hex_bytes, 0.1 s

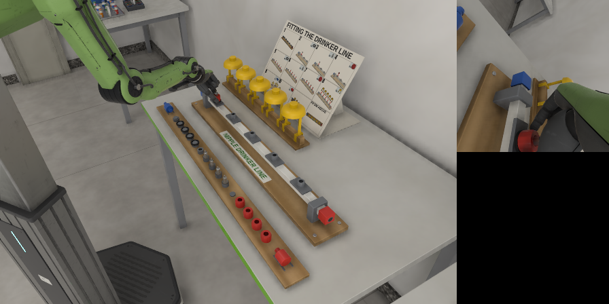R -92 688 1172, 51 86 2, -5 0 100, 20, tips 15 22 124, 15 71 125, 6 43 74, -10 40 66. Base. Camera 786, -4 63 77, 100 7 0

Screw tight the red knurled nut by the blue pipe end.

800800800800800800CFB7FD81F8008007EB800800800800800800800800800800
